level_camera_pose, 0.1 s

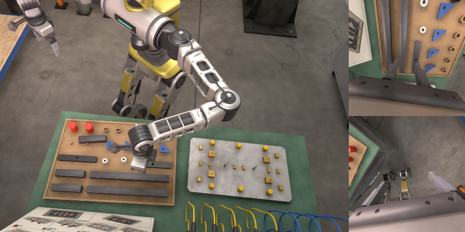R -461 806 804, 0 100 0, -75 0 66, 110. L -58 904 346, 0 100 0, 20 0 98, 40. Base. Camera 1032, 5 85 52, 100 -6 0
R385701451500600500425500566110 L486726337500600500520500598040 B500500500

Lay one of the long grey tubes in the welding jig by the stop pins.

L480725333500600500508500600040
